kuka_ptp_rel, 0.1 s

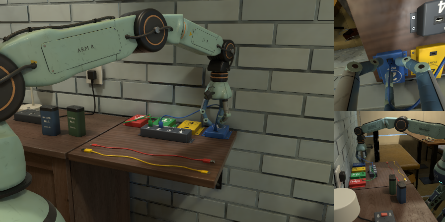R joints 31 62 35 5 75 -74, 575 -360 855, 0 0 -100, 74 67 0, 29, tips 0 -23 146, 20 11 147, -20 12 147. Torso joints 229. Base. Camera -418 -411 1159, 94 22 -26, 23 -97 1

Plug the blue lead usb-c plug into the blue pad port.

PTP_REL {A1 -0.01, A2 -0.42, A3 0.80, A4 0.01, A5 -0.37, A6 -3.45}
GRIP(30.4)
